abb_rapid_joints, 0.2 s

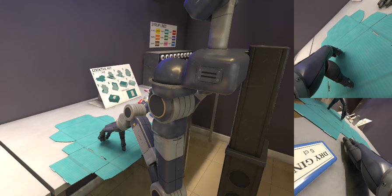R joints 44 51 -48 45 91 -93 -97, 530 -251 837, 2 33 -94, 8 94 33, 31, tips 55 104 74, 27 145 95, 4 154 102, -17 145 97, -40 122 85. L joints -17 -1 -7 127 -14 -86 17, 400 104 899, 9 -1 -100, -99 5 -9, 96, tips 15 12 123, 21 -106 124, 4 -107 125, -13 -107 122, -28 -104 102. Torso joints 581. Base. Camera -129 650 1368, 52 -79 -31, -83 -56 4
T_ROB_R: MoveAbsJ [43.8,51.1,-48.2,45.2,91.4,-93.5,-97.5], vmax, fine, tool0;
T_ROB_R: g_MoveTo 30.8;
T_ROB_R: Set_thumb [55.3,103.7,74.4];
T_ROB_R: Set_index [26.8,145.2,95.1];
T_ROB_R: Set_middle [4.2,153.6,101.9];
T_ROB_R: Set_ring [-17.3,145.0,97.3];
T_ROB_R: Set_little [-39.8,122.3,85.2];
T_ROB_L: MoveAbsJ [-17.4,-1.0,-6.5,127.3,-13.9,-86.1,17.1], vmax, fine, tool0;
T_ROB_L: g_MoveTo 96.0;
T_ROB_L: Set_thumb [15.3,12.0,123.0];
T_ROB_L: Set_index [21.1,-105.7,124.2];
T_ROB_L: Set_middle [3.7,-106.6,125.4];
T_ROB_L: Set_ring [-12.6,-106.9,121.5];
T_ROB_L: Set_little [-28.2,-104.4,102.2];
Set_torso [581.1];
Set_base [0.0,0.0,0.0];

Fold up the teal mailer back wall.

T_ROB_R: MoveAbsJ [43.9,51.1,-48.3,45.3,91.3,-93.4,-97.4], vmax, fine, tool0;
T_ROB_R: g_MoveTo 30.5;
T_ROB_R: Set_thumb [54.7,104.0,74.4];
T_ROB_R: Set_index [26.7,145.4,95.1];
T_ROB_R: Set_middle [4.5,153.3,102.2];
T_ROB_L: MoveAbsJ [-17.7,-3.2,-6.9,128.1,-15.3,-82.6,17.5], vmax, fine, tool0;
T_ROB_L: Set_thumb [15.4,11.5,123.3];
Set_base [-0.1,-0.1,0.0];
